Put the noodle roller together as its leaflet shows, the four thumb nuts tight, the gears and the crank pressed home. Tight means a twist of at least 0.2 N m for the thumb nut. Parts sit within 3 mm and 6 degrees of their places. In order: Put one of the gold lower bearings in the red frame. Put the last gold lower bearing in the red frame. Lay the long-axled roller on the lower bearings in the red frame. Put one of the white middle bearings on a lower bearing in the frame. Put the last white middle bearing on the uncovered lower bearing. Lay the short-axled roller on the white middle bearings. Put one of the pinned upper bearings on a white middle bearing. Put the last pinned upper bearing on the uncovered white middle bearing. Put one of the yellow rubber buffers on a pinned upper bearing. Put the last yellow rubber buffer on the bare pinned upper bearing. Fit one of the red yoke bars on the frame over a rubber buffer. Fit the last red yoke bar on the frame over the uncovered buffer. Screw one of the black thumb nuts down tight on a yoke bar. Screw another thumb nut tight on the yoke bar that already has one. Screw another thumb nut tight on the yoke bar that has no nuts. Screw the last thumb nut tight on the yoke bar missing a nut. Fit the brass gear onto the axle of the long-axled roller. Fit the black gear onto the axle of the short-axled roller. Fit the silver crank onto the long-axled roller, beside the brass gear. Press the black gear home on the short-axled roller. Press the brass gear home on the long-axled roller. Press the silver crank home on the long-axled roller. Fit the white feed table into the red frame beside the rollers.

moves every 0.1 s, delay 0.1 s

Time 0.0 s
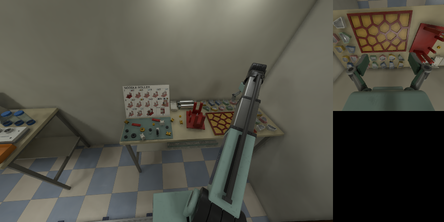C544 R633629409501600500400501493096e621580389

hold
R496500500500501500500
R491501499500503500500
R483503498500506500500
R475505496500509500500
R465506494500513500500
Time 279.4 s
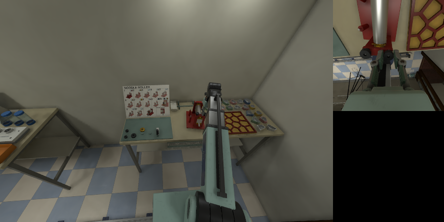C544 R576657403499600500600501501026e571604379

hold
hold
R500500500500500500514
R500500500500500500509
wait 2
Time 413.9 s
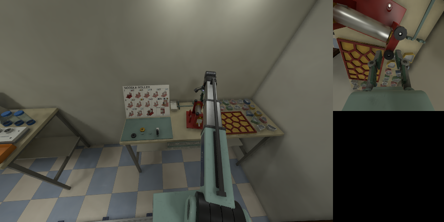C544 R580656443500600499457501590035e576602418

R500500500500427500500
R500500500500428500500
R500500500500428500500
R500500500500428500500
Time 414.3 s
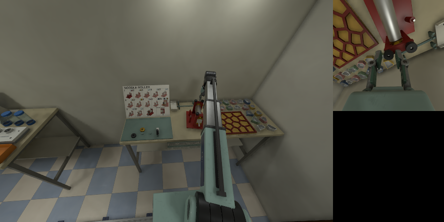C544 R580656443501600499406501534035e576602419

R500500500500428500500
R500500500500428500500
R499500500500428500500
R499500500500427500500
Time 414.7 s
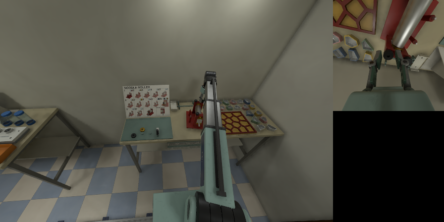C544 R580656443501600500409501459035e576602419

R499500500500427500500
R500500500500427500500
R500500500500428500500
R500500500500428500500
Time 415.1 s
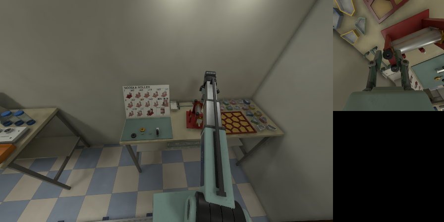C544 R580656442500600501464501407035e575602419

R500500500500428500500
R500500500500428500500
R500500500500428500500
R500499500500429500500
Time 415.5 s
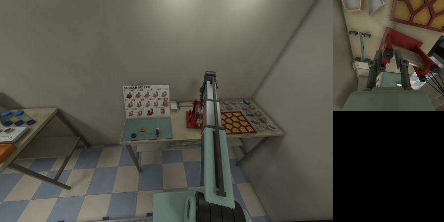C544 R580656442500600501539501408035e575602419

R500500500501438500500
R500500500501450500500
R500500500500468500500
hold
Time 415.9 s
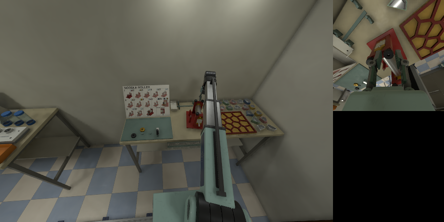C544 R581656443499600501587501451035e575602418

hold
R500500500500499500478
hold
hold
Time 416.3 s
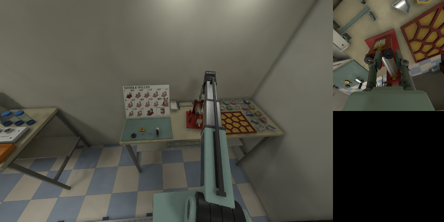C544 R581656443499600500591501459035e575602419

hold
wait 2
R500500501500501500500
R500500501500510500500
R500501501500523500500
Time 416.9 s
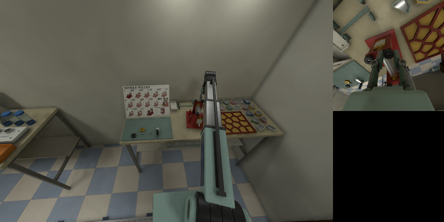C544 R581656443499600501591501459026e575602419

R500501501500541500500
R500501501500556500500
R500500501500566500500
R500500500500570500500
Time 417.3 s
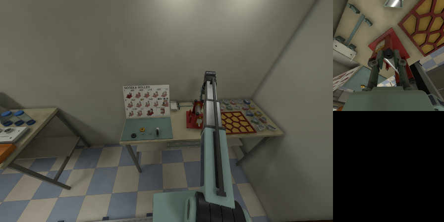C544 R581656443499600501572501430026e575602419

R500500500500572500500
R500500500500572500500
R500500499500572500500
R500500499500572500500
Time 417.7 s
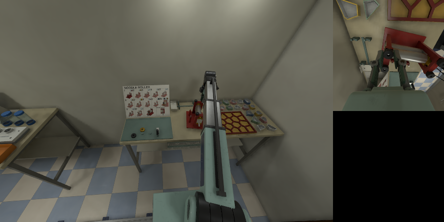C544 R580656443500600501504501400026e575602419

R500500499500573500500
R501500499500573500500
R500500498500573500500
R500500498500572500500
